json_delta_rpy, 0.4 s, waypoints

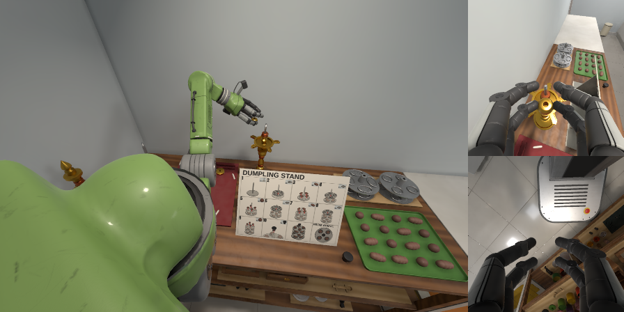R 192 -176 742, 0 0 -100, 0 100 0, 29, tips 18 -23 147, 18 23 146, -18 23 146, -18 -23 147. L 586 520 1205, 71 -41 -58, -50 -87 0, 22, tips 19 19 146, 18 -19 147, -18 -19 147, -18 19 147. Base. Head 50 42. Camera 85 67 1590, 48 57 -67, 77 -64 0

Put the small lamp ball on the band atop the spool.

{"right": {"position": {"x": -0.6, "y": -0.9, "z": 0.0}, "rotation": {"roll": 0.1, "pitch": 0.0, "yaw": 0.0}, "thumb": {"thumb_x": 0.0, "thumb_y": -0.2, "thumb_z": 0.0}, "index": {"index_x": 0.0, "index_y": 0.2, "index_z": 0.0}, "middle": {"middle_x": 0.0, "middle_y": 0.2, "middle_z": 0.0}, "ring": {"ring_x": 0.0, "ring_y": -0.2, "ring_z": -0.1}}, "left": {"position": {"x": 44.9, "y": -27.4, "z": -4.0}, "rotation": {"roll": 0.1, "pitch": -0.1, "yaw": 0.1}, "thumb": {"thumb_x": 0.0, "thumb_y": 0.1, "thumb_z": 0.0}, "index": {"index_x": 0.0, "index_y": -0.2, "index_z": 0.1}, "middle": {"middle_x": 0.0, "middle_y": 12.0, "middle_z": -5.2}, "ring": {"ring_x": 0.0, "ring_y": -12.0, "ring_z": -4.0}}, "base": {"forward": -0.2, "left": 0.0, "turn_left": 0.0}}
